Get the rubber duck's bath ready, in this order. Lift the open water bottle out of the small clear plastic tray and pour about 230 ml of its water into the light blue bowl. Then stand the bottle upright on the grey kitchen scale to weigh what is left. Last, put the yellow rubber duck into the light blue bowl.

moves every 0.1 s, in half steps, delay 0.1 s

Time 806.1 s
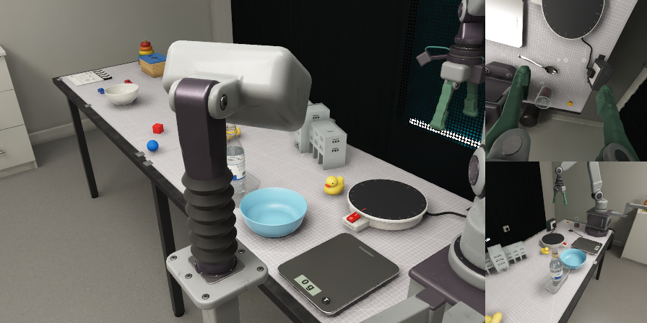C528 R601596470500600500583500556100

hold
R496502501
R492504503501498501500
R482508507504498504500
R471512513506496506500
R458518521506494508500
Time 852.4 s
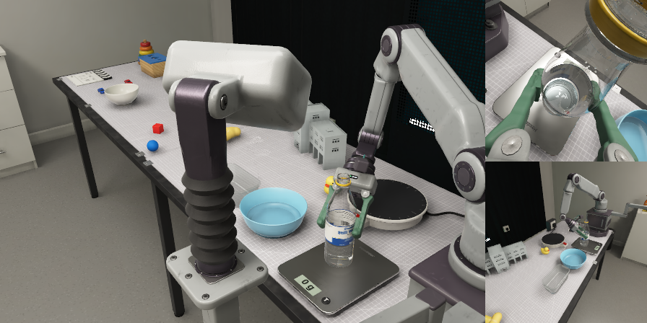C528 R537643441459561433414499551061

R500500500
hold
hold
hold
R500500500
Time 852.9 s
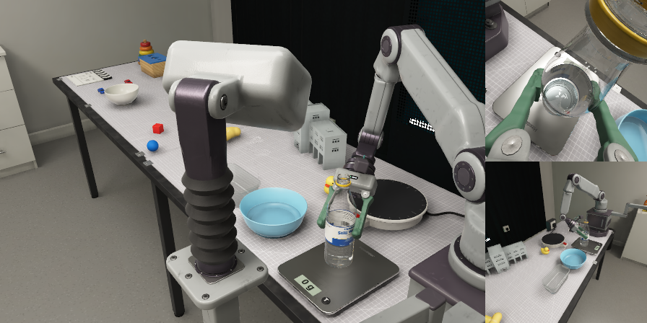C528 R537643441459561433414499551061

R500502500
hold
hold
R500500500500500500539
hold
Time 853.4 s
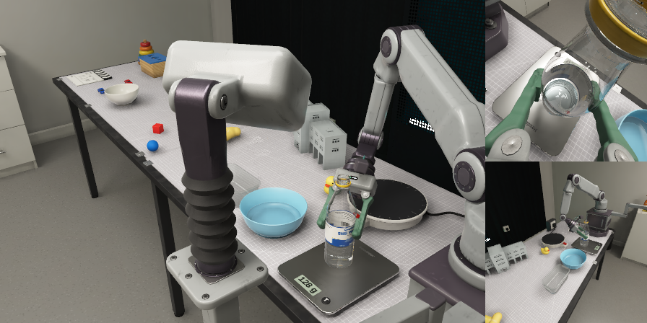C528 R537643441459561433414499551061

hold
hold
hold
hold
R501500501
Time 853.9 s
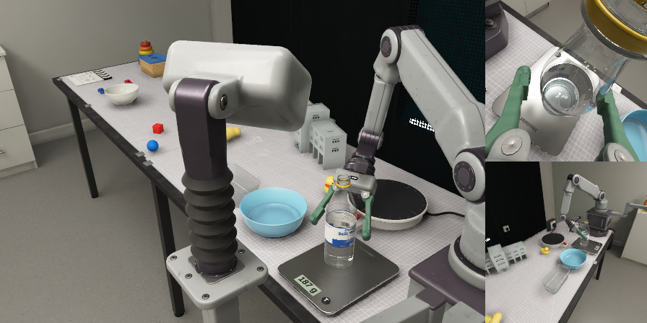C528 R537643441459561433414499551100

R504500507
R509498517
R518494531
R526490542
R529488550
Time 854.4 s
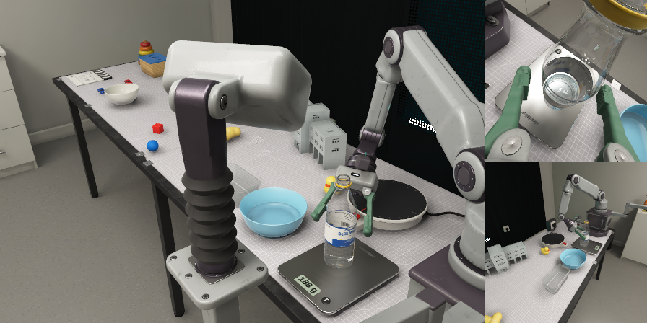C528 R540643445459561433414499551100

R531488552
R525492541
R517494525
R507498513
hold
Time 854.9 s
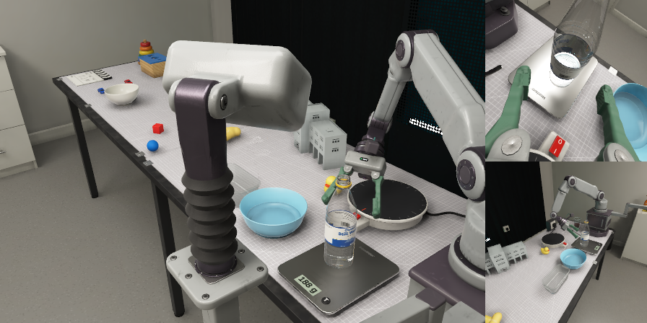C528 R546640456459561433414499551100

R500500500
hold
hold
R500500506501500499500
R500500511503500497500
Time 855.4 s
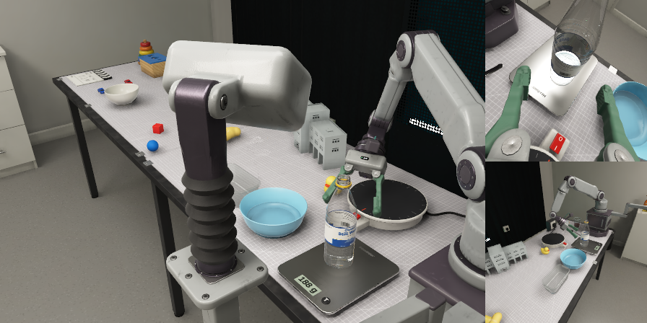C528 R547640456459561433414499551100

R499500521508502494500
R499500530513504490500
R501498542518504487500
R501500554521506484500
R501502562524506481500
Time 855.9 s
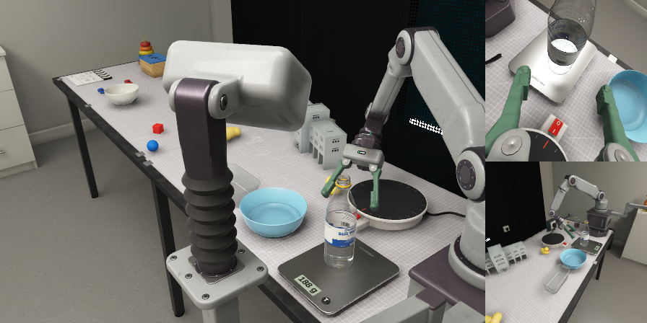C528 R547640463462570440415500553100

R501502565526508478493
R503502566528508477500
R501504568528506480489
R501506568528506480500
R500508566528508480492
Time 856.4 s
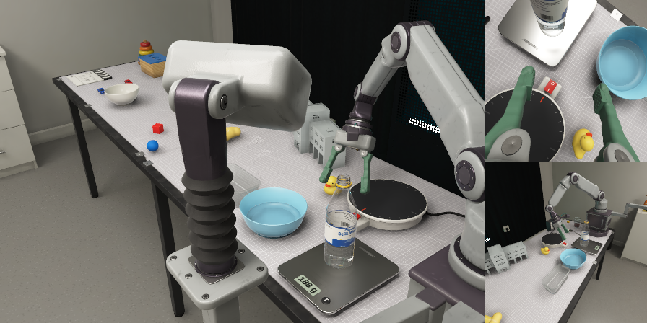C528 R547640481474588461419503559086

R500510566526508478500
R503512566528508477493
R504512568529506478500
R503514566528506480497
R503514564527506481500
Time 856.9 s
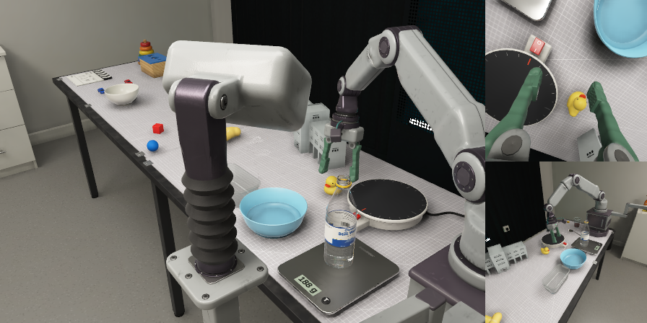C528 R548643499492599486424503565071

R502514558524506481500
R501512551521506484500
R501512542518506487500
R501510534514504488500
R502506527511502491500
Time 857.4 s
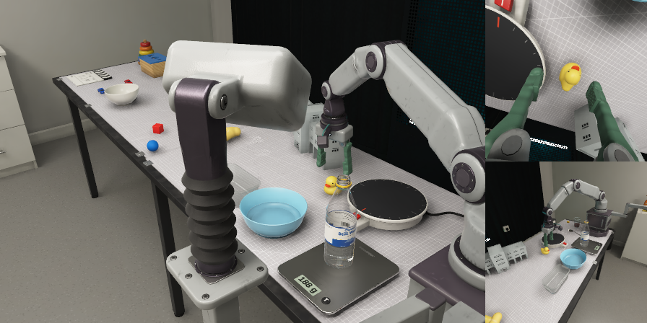C528 R548647515508599507428501570068

R500504517508502494500
R500504511
R500502506501500499500
hold
hold
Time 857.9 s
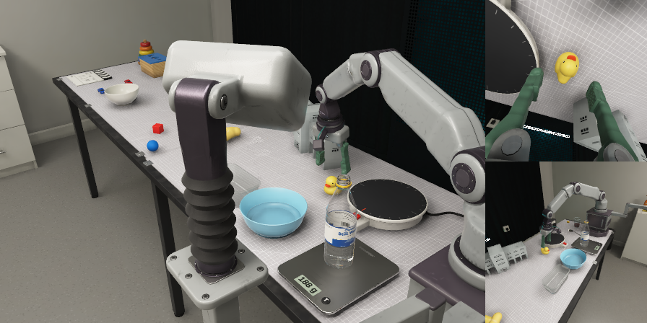C528 R548648518512599512429500571068

R500504500500500500493
R501510501
R503520506
R503528508
R504536510
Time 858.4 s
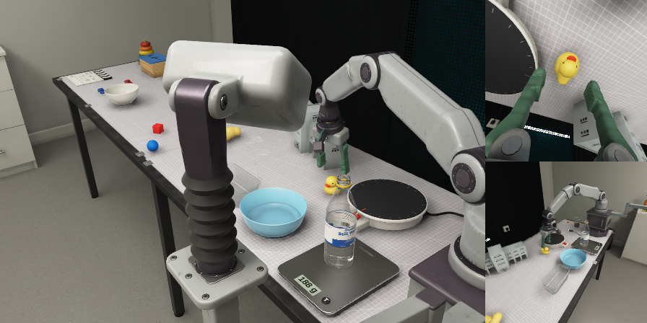C528 R549650519512599512429500571061

R506540511
R506542508
R506540506
R504536504
R504532504
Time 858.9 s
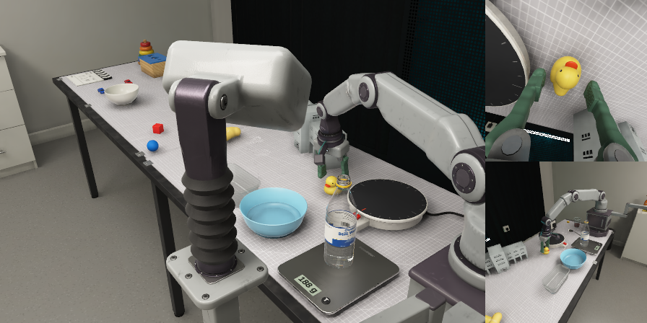C528 R550661521512599512429501571061

R501526504
R501518504
R501512501
R501508501
hold
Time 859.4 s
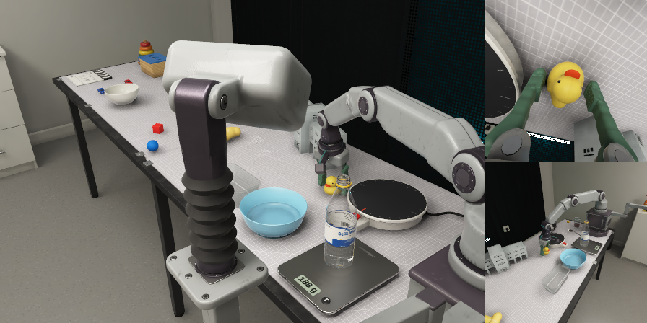C528 R551667522512599512429500571061

hold
hold
R499500499500500500483
hold
R500500500
